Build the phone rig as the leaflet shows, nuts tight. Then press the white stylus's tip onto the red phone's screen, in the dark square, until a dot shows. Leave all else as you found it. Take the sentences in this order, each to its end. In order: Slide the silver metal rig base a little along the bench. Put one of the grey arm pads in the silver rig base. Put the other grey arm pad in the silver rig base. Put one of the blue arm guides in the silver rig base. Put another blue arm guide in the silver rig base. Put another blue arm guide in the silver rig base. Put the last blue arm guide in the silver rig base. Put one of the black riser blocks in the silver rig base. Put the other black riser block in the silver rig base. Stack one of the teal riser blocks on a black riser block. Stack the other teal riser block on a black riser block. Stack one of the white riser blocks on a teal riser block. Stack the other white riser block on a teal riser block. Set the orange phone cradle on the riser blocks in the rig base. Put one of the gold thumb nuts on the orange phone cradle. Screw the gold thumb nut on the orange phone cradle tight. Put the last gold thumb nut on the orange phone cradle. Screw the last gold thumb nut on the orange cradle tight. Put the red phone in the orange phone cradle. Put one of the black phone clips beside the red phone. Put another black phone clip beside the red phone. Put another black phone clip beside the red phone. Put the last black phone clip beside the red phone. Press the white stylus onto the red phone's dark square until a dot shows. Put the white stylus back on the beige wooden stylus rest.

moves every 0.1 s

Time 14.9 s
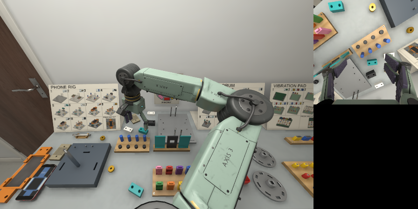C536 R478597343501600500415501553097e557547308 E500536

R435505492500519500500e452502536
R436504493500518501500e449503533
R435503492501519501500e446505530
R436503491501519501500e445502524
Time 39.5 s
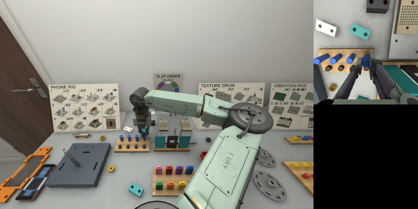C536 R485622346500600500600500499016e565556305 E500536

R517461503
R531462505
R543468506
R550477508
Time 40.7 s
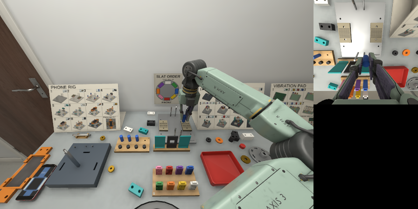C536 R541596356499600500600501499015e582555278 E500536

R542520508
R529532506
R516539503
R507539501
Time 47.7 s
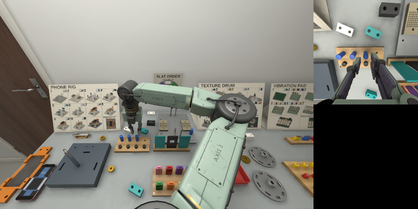C536 R474614347500600500600500499027e557553311 E500536

R500508499
R500517499
R500522499
R500521500
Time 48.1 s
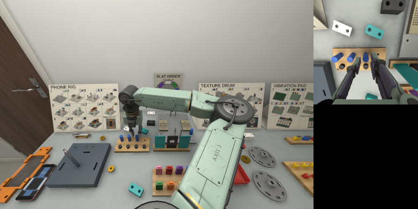C536 R474621346500600500600500499027e557556312 E500536

R500519500
R500515500
R500509500
hold
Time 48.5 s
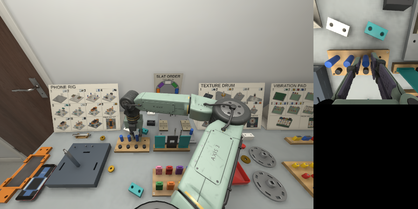C536 R474626346500600500600500499027e557558313 E500536

hold
hold
R500500500500500500483
hold
hold
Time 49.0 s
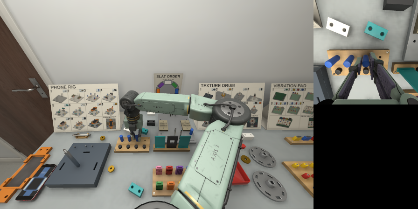C536 R474626346500600500600500499017e557558313 E500536

hold
hold
hold
R500500500500500500493
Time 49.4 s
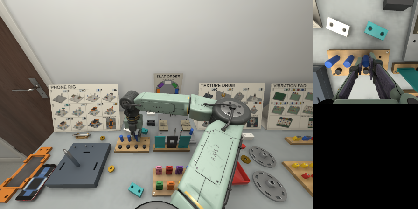C536 R474626346500600500600500499016e557558313 E500536

hold
hold
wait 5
R500494500
R500485500
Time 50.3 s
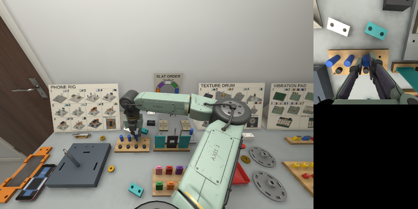C536 R474625346500600500600500499016e557558312 E500536

R507479504
R519480511
R535484519
R547489526e522505481
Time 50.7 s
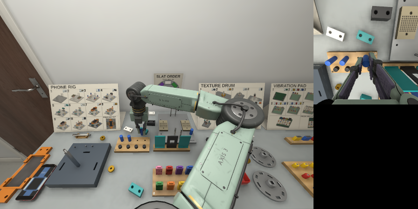C536 R484617352500600500600500499016e561555308 E500536

R555493530e523508480
R558495532e520508482
R559496533
R557496532
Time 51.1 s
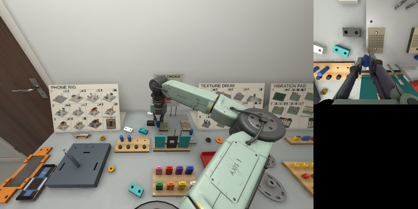C536 R507615365499600499600501499016e570559301 E500536

R556497531
R556497531
R555497530
R556497530
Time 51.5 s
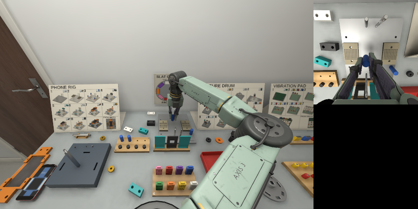C536 R530614377499600499600501499016e572561298 E500536

R555497530
R554498530
R547502526
R536506521
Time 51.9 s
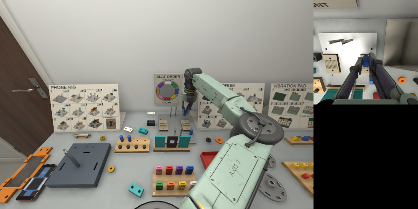C536 R549613387499600499600501499016e571563300 E500536

R522510514
R509513507
R501512502
R499507500
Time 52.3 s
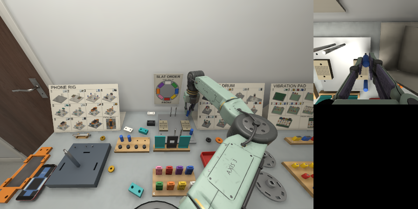C536 R555618391500600500600500499016e570565302 E500536

hold
hold
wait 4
R500508500
R499515499
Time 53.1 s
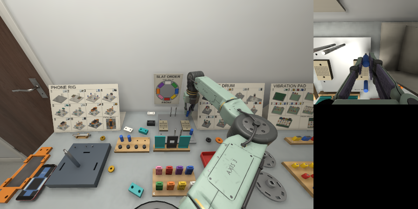C536 R555619391500600500600500499016e570566302 E500536

R499517499
R500513500
R500511500
R500511500
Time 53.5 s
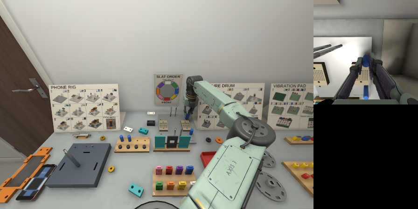C536 R555625390500600500600500499016e571569302 E500536

R499512500
R500513500
R500512500
hold
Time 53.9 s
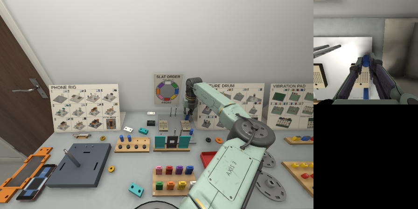C536 R555627391500600501600500499016e572570302 E500536

R500506501
R499504501
R499501500
R499499500
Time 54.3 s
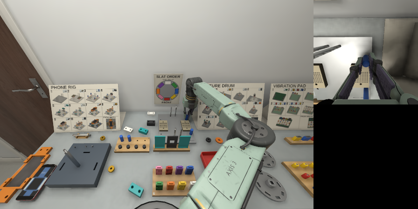C536 R555627390500600500600500499016e571569302 E500536

hold
hold
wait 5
R499499500500500500515
R499499500500500500510
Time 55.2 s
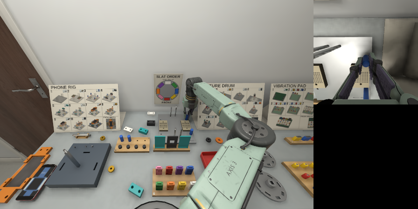C536 R555627390501600500600499499017e571569301 E500536

hold
hold
hold
hold
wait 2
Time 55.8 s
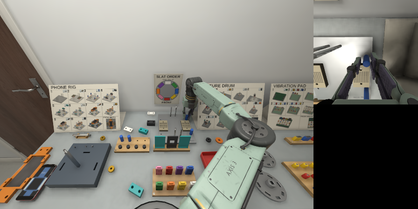C536 R555627390500600500600500499026e571569301 E500536

R501491500
R499482500
R493476497
R484478492500500500504
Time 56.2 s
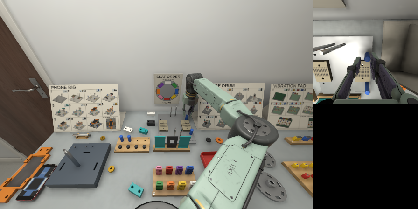C536 R553620390500600500600500499026e571566301 E500536

R469481484
R454487477
R445492474499500501497
R442494473e499496499
